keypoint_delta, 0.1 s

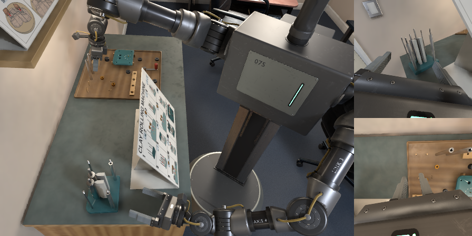R -331 736 903, -22 97 -6, -24 0 97, 31. L -68 799 297, -95 0 30, 26 50 83, 110. Base. Camera 920, 5 77 64, 100 -7 0

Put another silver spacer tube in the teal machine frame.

R474506538490499505500499507 L500500500 B500500500
